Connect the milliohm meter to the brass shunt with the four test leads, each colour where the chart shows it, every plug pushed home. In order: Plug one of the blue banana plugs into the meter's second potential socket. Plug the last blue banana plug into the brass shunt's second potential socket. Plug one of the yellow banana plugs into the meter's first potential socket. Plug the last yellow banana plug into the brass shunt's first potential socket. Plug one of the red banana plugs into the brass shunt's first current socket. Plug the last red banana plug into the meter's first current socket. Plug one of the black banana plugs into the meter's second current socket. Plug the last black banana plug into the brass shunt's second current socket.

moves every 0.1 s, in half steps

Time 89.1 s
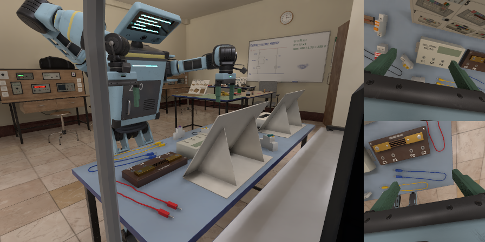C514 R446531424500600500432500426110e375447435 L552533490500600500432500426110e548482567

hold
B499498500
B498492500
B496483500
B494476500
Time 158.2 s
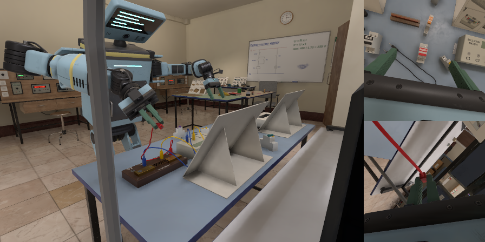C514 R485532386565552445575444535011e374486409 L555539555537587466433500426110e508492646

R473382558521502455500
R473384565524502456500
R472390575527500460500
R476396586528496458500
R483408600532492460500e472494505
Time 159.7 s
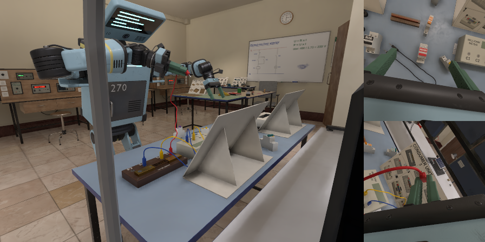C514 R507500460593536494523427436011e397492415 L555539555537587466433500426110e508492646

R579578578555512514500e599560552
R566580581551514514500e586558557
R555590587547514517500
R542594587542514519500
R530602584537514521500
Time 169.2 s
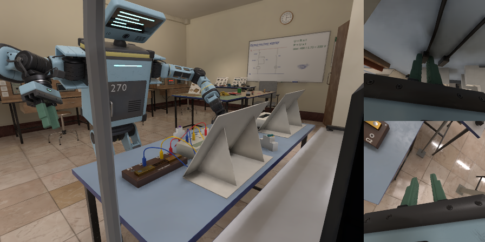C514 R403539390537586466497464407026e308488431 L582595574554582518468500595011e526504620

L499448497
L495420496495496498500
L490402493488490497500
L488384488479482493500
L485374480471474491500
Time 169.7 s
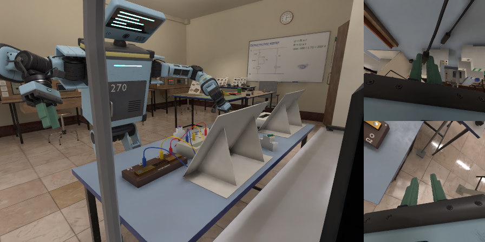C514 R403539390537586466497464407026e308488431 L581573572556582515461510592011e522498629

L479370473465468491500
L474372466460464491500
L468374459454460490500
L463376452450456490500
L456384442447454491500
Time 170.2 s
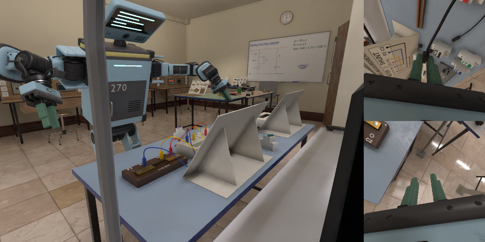C514 R403539390537586466497464407026e308488431 L573539563560580503437546562011e518492635

L451392429443454494500e518478475
L441412413441452495500e528476462
L433436401438452496500
L429470391436452500500
L427494385436454501500
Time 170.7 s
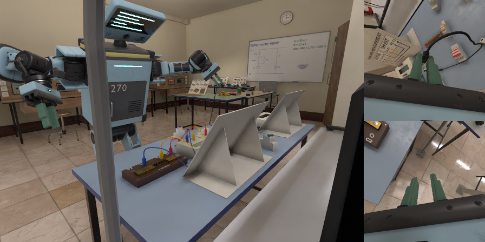C514 R403538390537586466497464407026e308489431 L557518539566574488425566498011e525488623

L424524386435456503500
L425542391436458506500
L426554398437460508500e527534393
L426562407439462508500e519544392
L424572417443466509500
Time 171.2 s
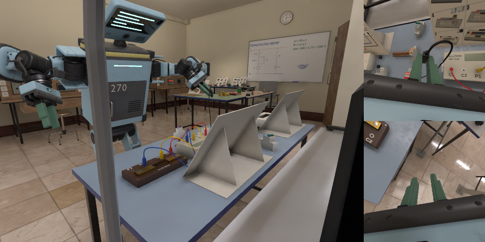C514 R403538390537586465497464407026e308489431 L537529511570566473436543437011e534495594

L426584427447470511500
L438596439452474509500
L450608451456478509500e477588444
L467604465465484508500e477576470
L484596477475488506500e477564487
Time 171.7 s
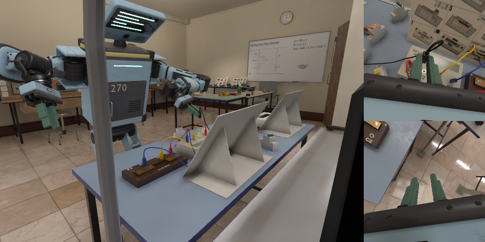C514 R403539390537586466497464407026e308489431 L521555496572559464451507413011e530517575

L495580487485494504500e483546499
L501562494e488528501
L503546497
L505532498
L503516499
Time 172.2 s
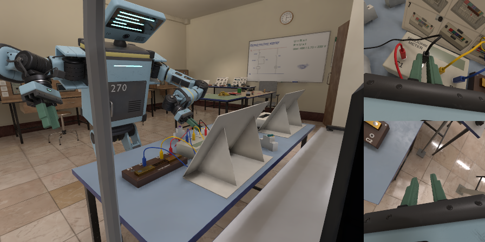C514 R403539390537586466497464407026e308489431 L521571494573557462453500411011e527525575

L500506500
hold
hold
hold
L504504502
L504508502
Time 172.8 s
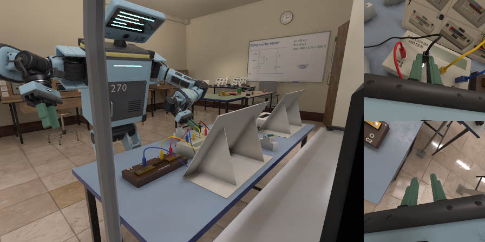C514 R403539390537586466497464407026e308489431 L522572494572557462453500412011e527526575

L504510502
L502510501
L500510500
L498510499
L498512499
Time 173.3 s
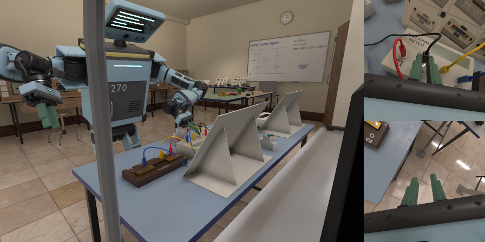C514 R403539390537586466497464407026e308489431 L522575494572557462453500412011e526527576

L499514502
L499512502
L499514502
L499514502
L500516500
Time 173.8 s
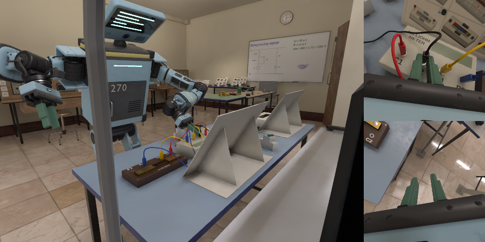C514 R402539390537586466497464407026e308489431 L522577494573557461453500412011e526528576

L500518500
L500520500e498502495
L500520500
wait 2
L500514500503500503500
hold
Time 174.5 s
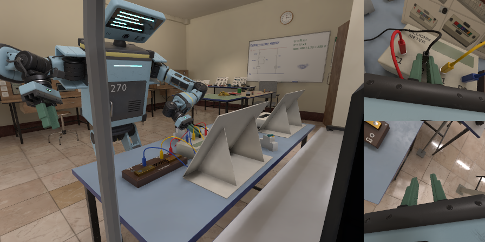C514 R402539390537586466497464407026e308489431 L522578494573556462454500411011e525529575

L500514500503500503515
L502510501
L502502501
L503488499
L497494501
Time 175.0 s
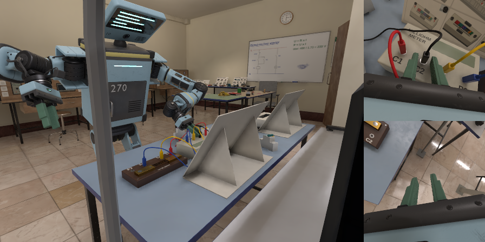C514 R403538390537586466497464407026e308489431 L522579494573557462454500411026e526529575

hold
L500500500
hold
hold
L497498501
L485492509
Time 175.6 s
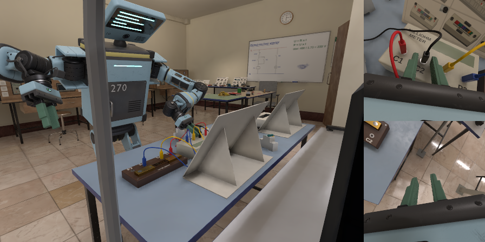C514 R403538390537586466497464407026e308489431 L522578494573558462454500411026e526528576

L470480517
L462454526506502501500e505486498
L465426534515506500500e514466498
L487404547529514500500e526440514
L515402559544520500500e534420537
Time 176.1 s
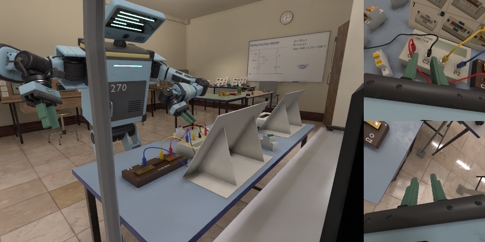C514 R403539390537586466497464407026e308489431 L515561504570563466447513416026e529522577

L546418578554526503500e532406574
L565442593559532505500e521406608
L576468603564536509500e504418627
L580484605566540510500e487434624
L579498602564544514500
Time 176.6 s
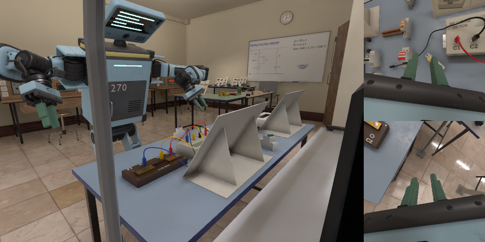C514 R403538390537586466497464407026e308488431 L533550529557581487423547456026e532500604

L575508600562546517500
L578514599559548520500
L577520601558548522500
L579528602555550525500
L579534602551550528500
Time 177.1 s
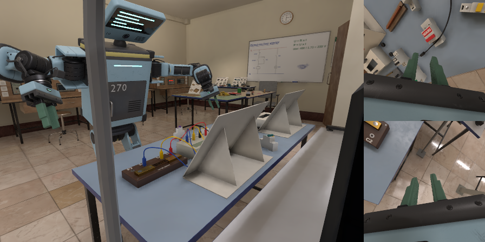C514 R403539390537586466497464407026e308489431 L554555556538592511408535518026e524495625

L572548597547548528500
L566560587540544527500
L554572571533536524500e504506491
L540578551524528520500
L526572530517518512500
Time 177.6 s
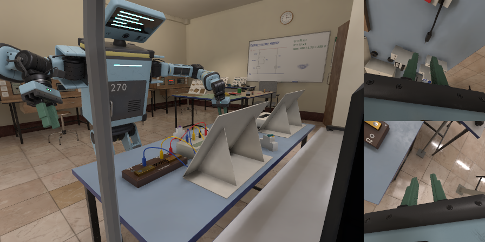C514 R403538390537586466497464407026e308488431 L568573576523593530416504554026e524496626

L512564517510510507500
L506546505504506502500
L503532503
L500518500
L498506499500500500500
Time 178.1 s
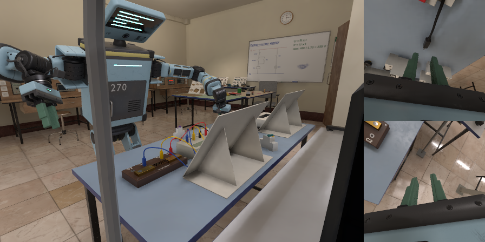C514 R403539390537586466497464407026e308488431 L570582577523592532418501557026e525500622

hold
hold
L501522503501502498500
L500544504503504499500
L498550504
L499540502
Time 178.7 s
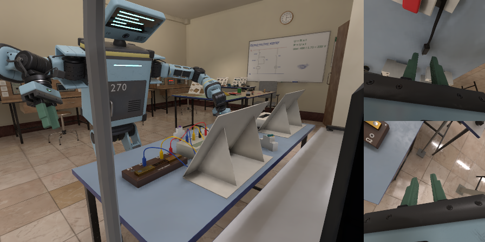C514 R403539390537586466497464407026e308488431 L569589578523592532419500559026e526502620

L498528499501500498500
L500516500
L500508500
hold
hold
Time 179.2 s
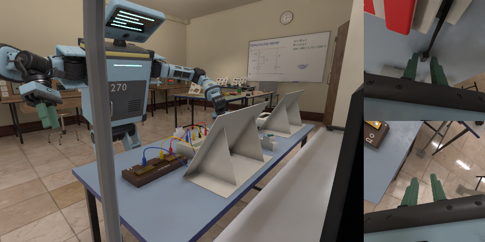C514 R403539390537586466497464407026e308488431 L569594578524591533419500558026e526504619

L500500500500500500474
hold
hold
hold
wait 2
L501474498
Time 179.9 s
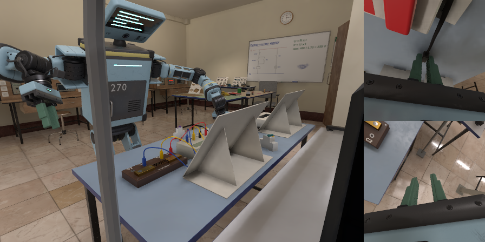C514 R403539390537586466497464407026e308488431 L569594578524591533419500558011e526504619

L499446497e497474516
L496420494497500501500
L495406491496498500500
L496390485492494498500
L495380478490494498500
